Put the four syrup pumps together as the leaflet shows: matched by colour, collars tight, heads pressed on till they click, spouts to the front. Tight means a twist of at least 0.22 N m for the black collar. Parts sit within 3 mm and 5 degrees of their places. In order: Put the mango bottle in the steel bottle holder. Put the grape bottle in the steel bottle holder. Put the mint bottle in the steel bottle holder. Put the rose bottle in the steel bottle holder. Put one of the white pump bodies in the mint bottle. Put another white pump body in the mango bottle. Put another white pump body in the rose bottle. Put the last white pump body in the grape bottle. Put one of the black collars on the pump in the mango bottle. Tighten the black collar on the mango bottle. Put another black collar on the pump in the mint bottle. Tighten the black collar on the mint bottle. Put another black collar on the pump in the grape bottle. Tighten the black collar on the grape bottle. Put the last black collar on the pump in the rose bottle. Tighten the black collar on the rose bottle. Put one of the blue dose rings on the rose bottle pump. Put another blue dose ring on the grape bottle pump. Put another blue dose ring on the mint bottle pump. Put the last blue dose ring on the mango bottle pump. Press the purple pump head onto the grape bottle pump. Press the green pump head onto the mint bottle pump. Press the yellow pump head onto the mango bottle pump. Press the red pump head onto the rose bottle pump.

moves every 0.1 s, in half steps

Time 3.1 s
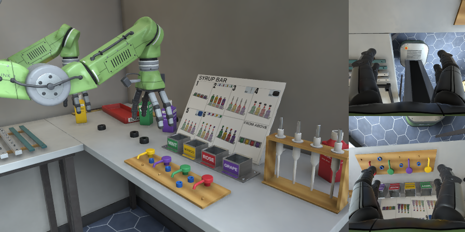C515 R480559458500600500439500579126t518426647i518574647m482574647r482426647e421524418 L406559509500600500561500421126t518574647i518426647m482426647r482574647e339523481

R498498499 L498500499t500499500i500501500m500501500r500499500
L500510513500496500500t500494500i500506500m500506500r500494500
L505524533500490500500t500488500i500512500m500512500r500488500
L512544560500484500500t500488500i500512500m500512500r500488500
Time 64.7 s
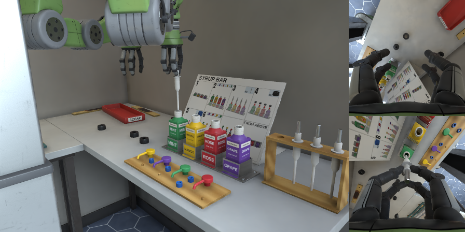C515 R498530512500600500465500406009t519488645i518513645m482505642r482495642e487484437 L456531552500600500526500597073t518545646i518455646m482455646r482544647e427494484

R503558497
R504566495
R503568497
R501562498
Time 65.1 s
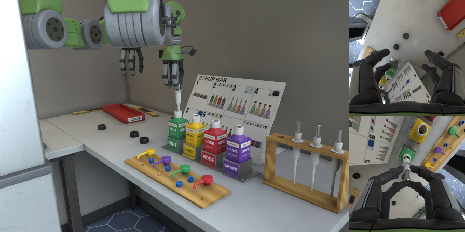C515 R499544512500600499465499406009t519488645i518513645m482505642r482495642e487492436 L456531551500600500526500597073t518545646i518455646m482455646r482544647e427494484

R501552496
R499550496
R499552496
R499548496
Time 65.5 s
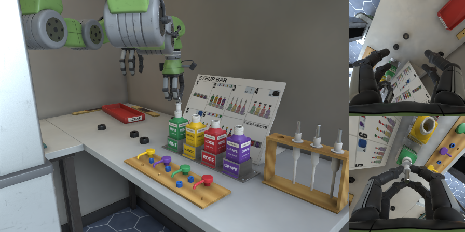C515 R499556512500600500465500406009t519488645i518513645m482505642r482495642e487498435 L456531552500600500526500597073t518545646i518455646m482455646r482544647e427494484

R501542496
R501524498
hold
hold
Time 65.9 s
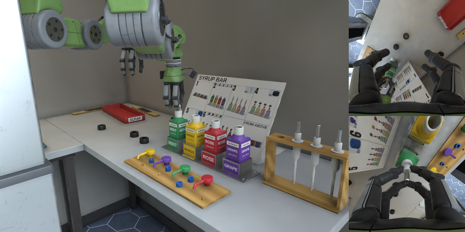C515 R499562512500600500465500406009t519488645i518513645m482505642r482495642e487500435 L456531551500600500526500597073t518545646i518455646m482455646r482544647e427494484

hold
Rt500513494i500479490m500485492r500515492
R499498498t500501500i500499500m500499500r500501500
Rt500499500i500501500m500501500r500499500
Rt500499500i500501500m500501500r500499500
Rt500498499i500501499m500501499r500499499
Rt500498500i500502500m500502500r500498500
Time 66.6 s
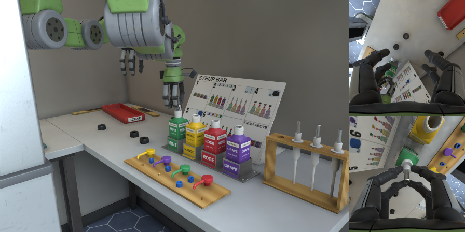C515 R499562512500600500465500406014t519485645i518515646m482507643r482493643e487501435 L456531552500600500526500597073t518545646i518455646m482455646r482544647e427494484

R501498496t500491500i500508500m500511502r500489502
Rt500491501i500508501m500513503r500487503
Rt500494501m500513503r500487503
Rt500498501m500508502r500492502
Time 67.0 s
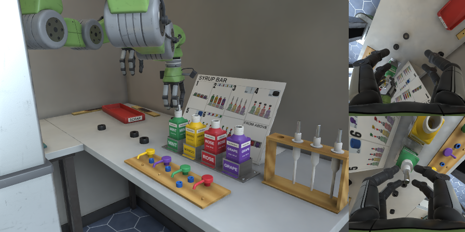C515 R499562512500600500465500406030t519477646i518523646m482519645r482481645e487501435 L456531552500600500526500597073t518545646i518455646m482455646r482544647e427494484

R499494498t500498500i500502500m500506501r500494501
R499474498t500498500i500502500m500504501
R499450496
R499436496
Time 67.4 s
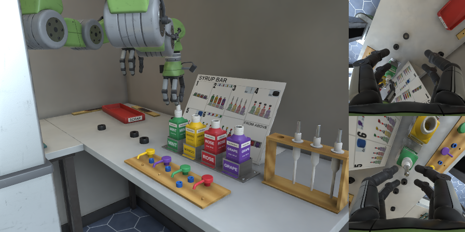C515 R499555512500600500465500406034t519475646i518525646m482524647r482476646e487499435 L456531552500600500526500597073t518545646i518455646m482455646r482544647e427494484

R502438494
R516452482500506500500
R535470465500512500500
R556478444498518501500
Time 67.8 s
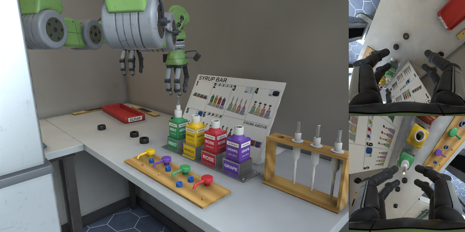C515 R504546507500600501459501409034t519475646i518525646m482525647r482476646e488496432 L456531552500600500526500597073t518545646i518455646m482455646r482544647e427494484

R576480426498524501500
R585482417500528500500
R586484413498530499500
R586486413498532499500
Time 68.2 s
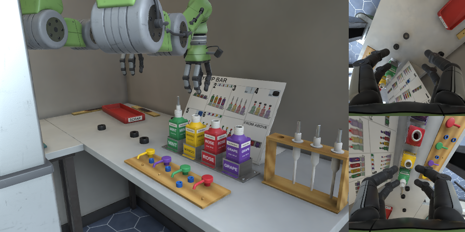C515 R520542491500600501443501418034t519475646i518525646m482525647r482476646e493498420 L456531551500600500526500597073t518545646i518455646m482455646r482544647e427494484

R588490413498534499500
R588494413498536499500
R588496413498536499500e522494461
R586498413498538499500
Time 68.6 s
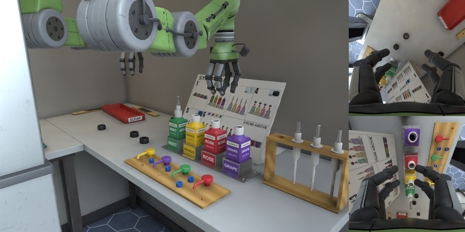C515 R541540471500600501422501438034t519475646i518525646m482525647r482476646e498498410 L456531552500600500526500597073t518545646i518455646m482455646r482544647e427494484

R587500411498538499500
R587502411498536499500
R587502411498534499500
R587504411498530499500
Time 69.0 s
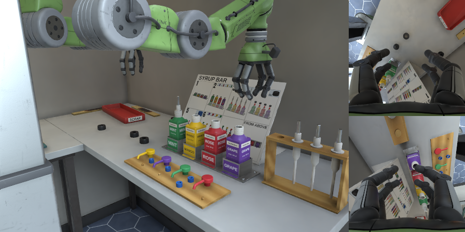C515 R560541452500600501408500461034t519475646i518525646m482525647r482476646e503498403 L456531551500600500526500597073t518545646i518455646m482455646r482544647e427494484

R585506410498526499500
R580510413498520499500
R574514419498516499500
R555520439499512498500
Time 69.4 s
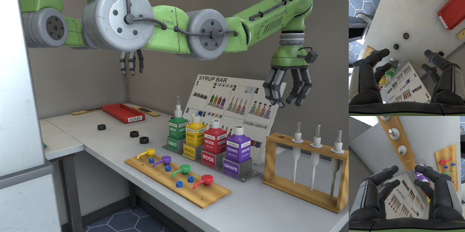C515 R575543436499600500404499473034t519475646i518525646m482525647r482476646e510499398 L456531551500600500526500597073t518545646i518455646m482455646r482544647e427494484

R537524459499508498500
R516522480
R502518492
R498510499501500498500
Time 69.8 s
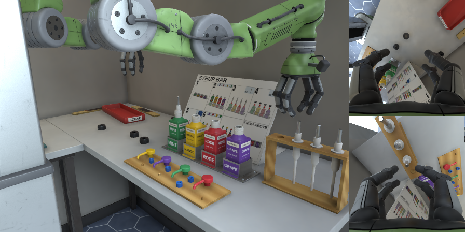C515 R580548430500600500403500477034t519475646i518525646m482525647r482476646e513501397 L456531551500600500526500597073t518545646i518455646m482455646r482544647e427494484

R496506501
hold
hold
hold
R496512499500488500500
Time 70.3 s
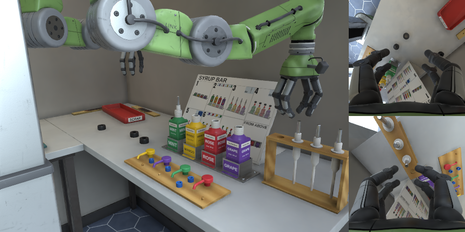C515 R580549431500600500403500477034t519475646i518525646m482525647r482476646e512502396 L456531551500600500526500597073t518545646i518455646m482455646r482544647e427494484

R494528500500478500500
R496546501500484500500
R498556499
R498552499
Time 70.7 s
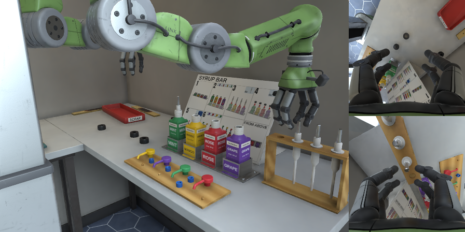C515 R579558431499600500406499467034t519475646i518525646m482525647r482476646e511506396 L456531551500600500526500597073t518545646i518455646m482455646r482544647e427494484

R499538498
R499518498
hold
hold
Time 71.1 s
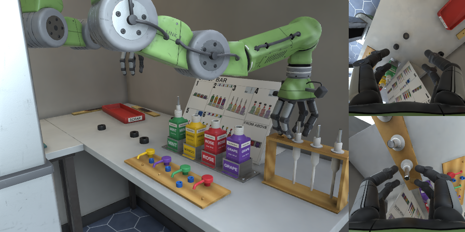C515 R579564431500600500406500467034t519475646i518525646m482525647r482476646e511508396 L456531551500600500526500597073t518545646i518455646m482455646r482544647e427494484

hold
R499500498t500502500i500497500m500497500r500502500
R499502498t500508500i500492500m500492500r500508500
Rt500511500i500488500m500488500r500511500
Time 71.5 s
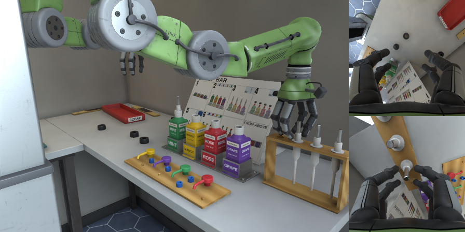C515 R579564431500600500406500467029t519477646i518523647m482522647r482477646e511508396 L456531551500600500526500597073t518545646i518455646m482455646r482544647e427494484

R500502500t500511500i500488500m500489500r500511500
Rt500503499i500494498m500494498r500505498
R498496499t500511495i500482492m500482492r500517492
R497472497t500521489i500470483m500471483r500529484
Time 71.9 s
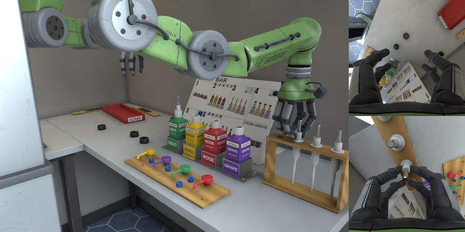C515 R579564431500600500406500467012t519485646i518513646m482510645r482489644e511508396 L456531551500600500526500597073t518545646i518455646m482455646r482544647e427494484

R499442498t500527485i500464477m500466478r500534479
R499424498i500465478m500472481r500528482
R498416499t500526486i500464478
R498408499m500472481
